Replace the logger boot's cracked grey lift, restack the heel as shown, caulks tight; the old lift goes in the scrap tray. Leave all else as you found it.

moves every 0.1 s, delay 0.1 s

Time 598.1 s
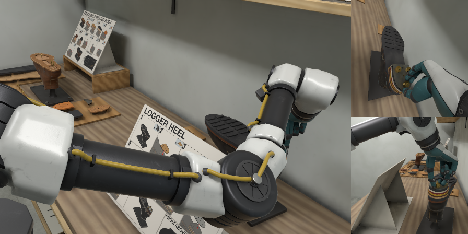C526 R577606423500600499505501600020t515529624i523565626m506565625r490541563l478540557e525575341

R498498499500473500500
R496498499500484500500r500500502
hold
R498498497500499499500
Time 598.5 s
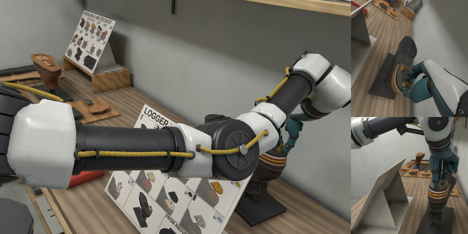C526 R576606424499600500469500595020t515529624i523565626m506565625r490541565l479540559e522569356

hold
hold
hold
hold
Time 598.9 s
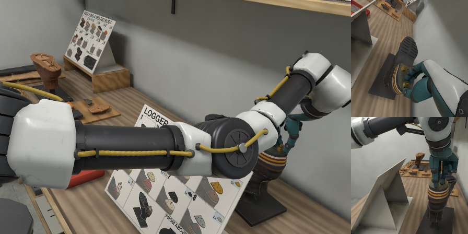C526 R577606423500600500468500595020t515529624i523565626m506565625r490541566l479540559e522569356

R497498498
hold
R497498497
hold
R497498498
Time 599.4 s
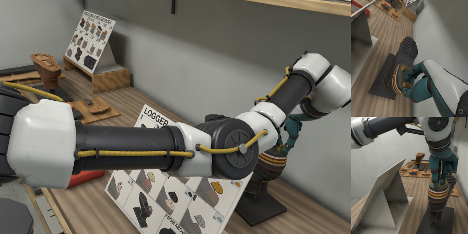C526 R576606423500600500468500595020t515529624i523565626m506565625r490541566l479540559e522569356

hold
hold
R497498498500501500500t500505500i500494500m500495500
R497499498500502500500
R497499498500502500500i500494500m500495500
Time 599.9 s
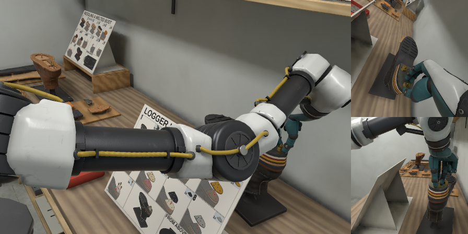C526 R576606423500600500469500595016t515531624i524562626m506562625r490541566l479540559e522569355

R497498499500503500500t500501499i500498499m500500499
R498498499500505500500t501506498i500497498m500498498r500500499
R498499498500508500500t501511497i499495498m500496498r500500497l500500497
R498498498500518499500t501513496i499495498m500495498
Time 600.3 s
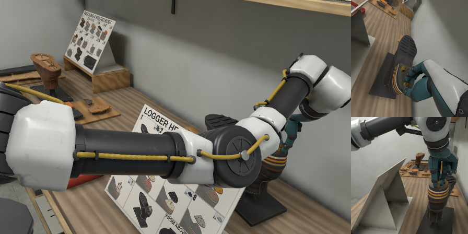C526 R576606423500600500474500597012t515532624i524559625m506560624r490541566l479540559e523571353

R498498498500528499500m500496499r500500497
R498498499500536500500i499494498r500500497l501501498
R498498500501539501500t502511497m500495498l501501498
R497498500501541500500r500500497l501501498
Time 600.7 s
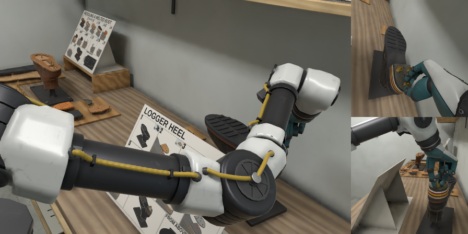C526 R576606423500600499514501599010t515534624i524559625m506560625r490541562l479540555e526575339

R497498500501542500500r500500497l500500498
R498498500500544500500
R498498500500548500500r500501497l500500498
R498498500500551500500
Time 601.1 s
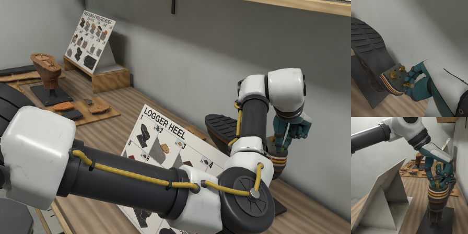C526 R576606423500600500568500574010t515534624i524559625m507560624r490541559l479540553e525580335

R498498500500554500500
R499498500499554500500t502511497r500501499l500501499
R499498500499553500500
R498498499499553500500
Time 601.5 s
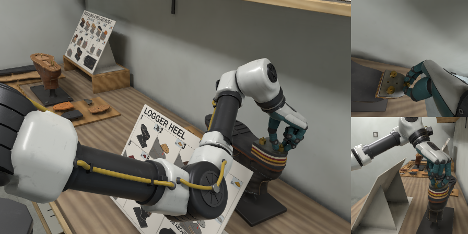C526 R576606423500600501600500509010t515533624i524558625m507559624r490542557l479541551e512590355

R498498499499546500500r499501499
R498498499499537500500
R497498499499522500500
Rt503513496i499496499
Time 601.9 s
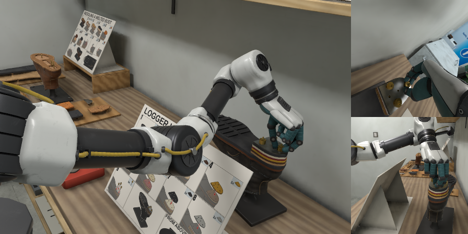C526 R576606423501600501587500451010t515533624i524558625m506559624r490543556l478542551e503582375

Rt503510497m499496498
Rt503508498i499497499m499497499
hold
R498498499500493500500t501504499i499498500m500499500
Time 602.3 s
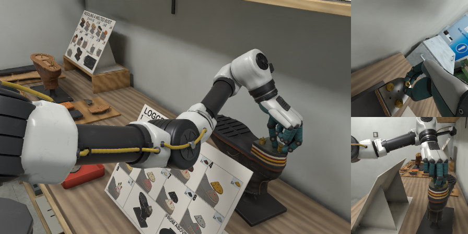C526 R576606423501600500586500448010t516533624i524559625m506559624r490543556l478542551e502580377

R498498499500480501500t499500500i500499500m501500500
R499498498500465501500t499497500i500501500m501502500
R499498498500453500500t499496500i500503500m500504500
R499498498500447500500
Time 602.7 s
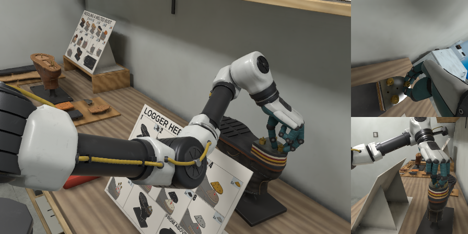C526 R576606423500600500598500480014t516531624i524560626m506560625r490543556l478542551e505586370

R498498499500445500500i500502500m500502500
R498497499501445500500i500502499m500501500r500500503l501498502
R498497500501444501500m500501500r500499505l501498506
R498497499501448501500i500502500r500499506l501498506
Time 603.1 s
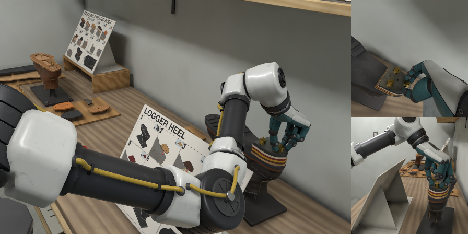C526 R576606423501600499584500554019t515529624i524563625m506563625r490543557l479540552e518588346

R498497500501453501500r500499505l500499505
R499497500501456501500r500499504l500500503
R500497500501459501500m500501501r500499503l500500502
R501498499501459500500
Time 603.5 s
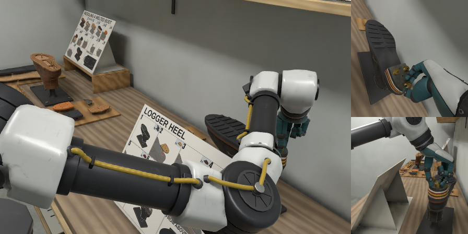C526 R575606423500600499532501595020t515529624i524565625m506564625r490541564l479539559e526577334

R500498499501461500500
R499498500500464500500r500500501
R497498500500469500500
R496498500500479500500
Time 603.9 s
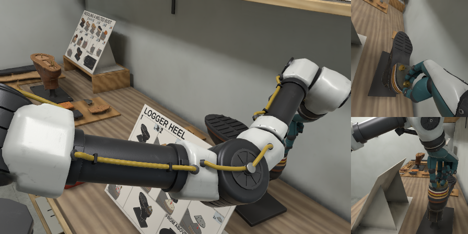C526 R576606423500600500481500598021t515529624i524565625m506565626r490541566l478539559e524574346

R496498499500490500500
hold
R498498497
hold
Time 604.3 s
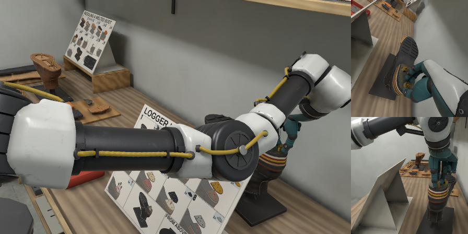C526 R576606423500600500467500595021t515529624i524565625m506565626r490541566l478539559e522569355

hold
R498498499500501500500t500502500i500497500m500497500
R498498499500502500500t500505500i500495500m500494500
R498498499500503500500i500494500
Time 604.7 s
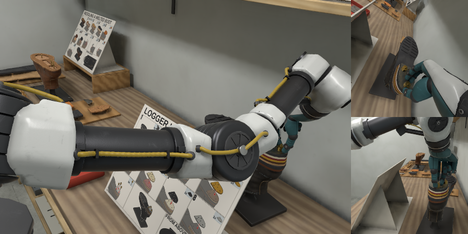C526 R576606423500600500468500595018t515530624i524564626m506564626r490541566l478539559e522569356

R497498498500503499500t500499500i500494500m500495500
R497497499500504499500t500503499i499499499m500499499
R498498498500508500500t500509497i499498498m500498498r500500498l500500498
R499498498500518500500t501512496i499498498m500497497r500500497l501500497
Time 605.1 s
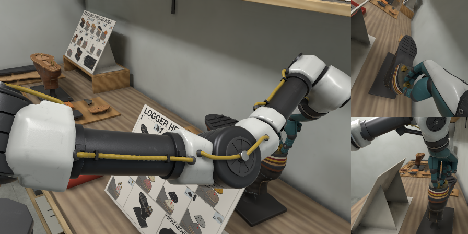C526 R576606423500600499473501596013t515531624i524559625m506559625r490541566l478539559e523571353

R499498498500529500500t501511497m500497498
R498497499501536500500i499496499m500496498r500500497l501501497
R498497499501539500500i499495499m500496499r500500497
R498497500501541500500t501511497m500495498l500501498
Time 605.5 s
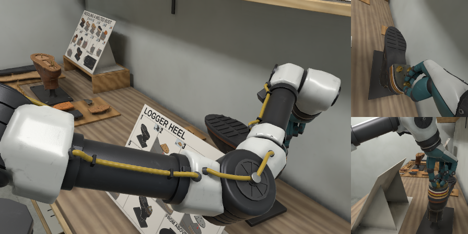C526 R576606423500600499514501599011t515533624i523559625m506559624r490540562l479540556e526575340

R498497500500542500500r500500497l500500498
R498497500500544500500l500500498
R498498500500548500500i499494498m500494498r500501497l500501498
R498497500500552500500
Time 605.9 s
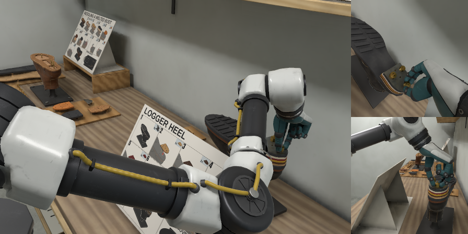C526 R576606423500600500568500574010t515533624i523559625m506559625r490540559l479540553e524580335

R499498500500553500500
R498498500500554500500r500501498l500501499
R498498499499554500500
R498498499499552500500
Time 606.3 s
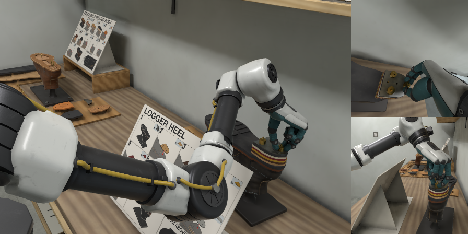C526 R576606423500600502600500508010t515533624i523558625m507558625r490542557l478542552e512590355

R497498499498546500500
R497497499499537500500
R497497499499522500500
hold
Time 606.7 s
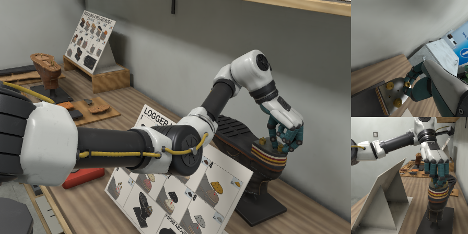C526 R576606423500600501587500451010t515533624i523558625m507559625r490542556l478542551e503582375

hold
hold
R498497499500486500500t501506498i500498499m500497499
R498497499500471501500t499500500i500499500m500499500
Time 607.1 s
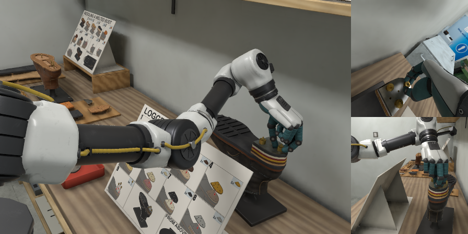C526 R576606423500600500586500450010t515533624i524559625m507559625r490542556l478542551e502580378

R498498498500458500500t500497500i500502500m500502500
R499498498500450500500t499496500i500503500m500504500
R499498499500445500500
R499498499500445501500
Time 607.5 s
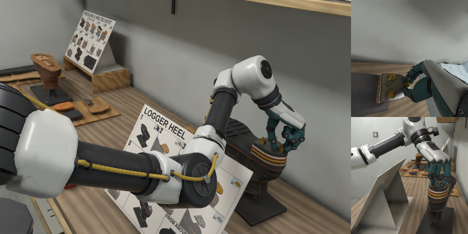C526 R576606423501600499600499509016t515530624i524561625m507562625r490542556l478542551e509590361

R498498499500445501500i500502500m500502500r500499502l500499501
R499497499501446501500r500498506l501498505
R499497499501451501500i500502500r500499505l500499503
R499497500501455501500l501499505
